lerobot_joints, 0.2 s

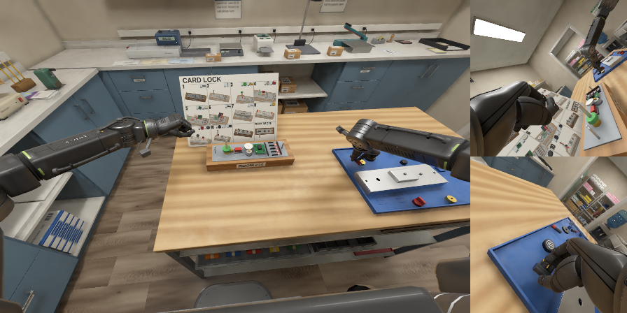R joints 95 66 -119 85 52 -73 107, 526 -530 51, 2 -5 -100, 26 -96 5, 10, tips 13 29 105, 20 51 106, 5 51 106, -8 35 47, -18 35 43. L joints 82 51 -96 86 -2 31 78, 597 106 171, 29 -62 -73, -24 69 -68, 0, tips 29 -54 85, 17 -35 54, 4 -34 54, -8 -32 49, -19 -32 46. Torso joints 779. Base. Head -5 48. Camera 133 -8 548, 66 -6 -75, -9 -100 0
{"right_j1.pos": 95.1, "right_j2.pos": 66.2, "right_j3.pos": -118.6, "right_j4.pos": 84.6, "right_j5.pos": 52.3, "right_j6.pos": -73.2, "right_j7.pos": 107.3, "right_grip.pos": 13, "right_thumb_x.pos": 13.1, "right_thumb_y.pos": 28.6, "right_thumb_z.pos": 104.6, "right_index_x.pos": 19.9, "right_index_y.pos": 51.4, "right_index_z.pos": 105.6, "right_middle_x.pos": 5.5, "right_middle_y.pos": 51.3, "right_middle_z.pos": 105.5, "right_ring_x.pos": -8.0, "right_ring_y.pos": 35.3, "right_ring_z.pos": 47.4, "right_little_x.pos": -18.1, "right_little_y.pos": 34.9, "right_little_z.pos": 43.2, "left_j1.pos": 81.6, "left_j2.pos": 50.7, "left_j3.pos": -96.3, "left_j4.pos": 85.9, "left_j5.pos": -1.9, "left_j6.pos": 30.9, "left_j7.pos": 77.8, "left_grip.pos": 0, "left_thumb_x.pos": 29.4, "left_thumb_y.pos": -54.5, "left_thumb_z.pos": 85.5, "left_index_x.pos": 16.9, "left_index_y.pos": -34.7, "left_index_z.pos": 53.6, "left_middle_x.pos": 4.4, "left_middle_y.pos": -34.0, "left_middle_z.pos": 53.7, "left_ring_x.pos": -8.2, "left_ring_y.pos": -31.8, "left_ring_z.pos": 49.2, "left_little_x.pos": -18.7, "left_little_y.pos": -31.7, "left_little_z.pos": 46.0, "t1.pos": 779.3, "forward.pos": 0.0, "left.pos": 0.0, "turn_left.pos": 0.0, "pan.pos": -4.9, "tilt.pos": 48.0}

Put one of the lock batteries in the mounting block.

{"right_j1.pos": 97.9, "right_j2.pos": 66.6, "right_j3.pos": -118.5, "right_j4.pos": 87.8, "right_j5.pos": 53.2, "right_j6.pos": -73.8, "right_j7.pos": 103.9, "right_grip.pos": 0, "right_thumb_x.pos": 14.4, "right_thumb_y.pos": 39.7, "right_thumb_z.pos": 100.9, "right_index_x.pos": 19.1, "right_index_y.pos": 45.9, "right_index_z.pos": 103.8, "right_middle_x.pos": 5.1, "right_middle_y.pos": 45.7, "right_middle_z.pos": 103.4, "right_ring_x.pos": -8.2, "right_ring_y.pos": 34.6, "right_ring_z.pos": 47.9, "right_little_x.pos": -17.9, "right_little_y.pos": 34.9, "right_little_z.pos": 43.3, "left_j1.pos": 81.2, "left_j2.pos": 50.7, "left_j3.pos": -96.1, "left_j4.pos": 85.7, "left_j5.pos": -1.8, "left_j6.pos": 31.0, "left_j7.pos": 77.4, "left_grip.pos": 0, "left_thumb_x.pos": 29.0, "left_thumb_y.pos": -55.2, "left_thumb_z.pos": 85.4, "left_index_x.pos": 16.9, "left_index_y.pos": -34.7, "left_index_z.pos": 53.4, "left_middle_x.pos": 4.4, "left_middle_y.pos": -34.0, "left_middle_z.pos": 53.6, "left_ring_x.pos": -8.4, "left_ring_y.pos": -32.0, "left_ring_z.pos": 49.7, "left_little_x.pos": -18.3, "left_little_y.pos": -31.2, "left_little_z.pos": 45.9, "t1.pos": 781.8, "forward.pos": 0.1, "left.pos": 0.1, "turn_left.pos": 0.0, "pan.pos": -4.9, "tilt.pos": 48.0}
